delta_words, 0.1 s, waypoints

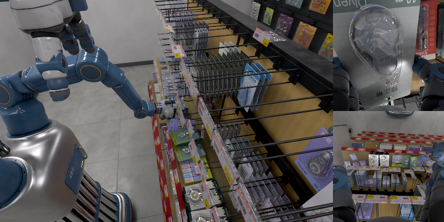R -158 128 259, 0 100 0, -15 0 99, 115, tips 0 -72 116, 15 70 117, -15 70 117. L 61 610 679, 94 20 26, -24 -8 97, 49, tips 0 38 115, 15 -36 116, -15 -33 115. Camera 783, -2 68 73, 100 3 0

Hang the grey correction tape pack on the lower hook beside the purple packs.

R right 0 L right 3 down 2 tipright 1 close 15t500483494i500506500m500508499
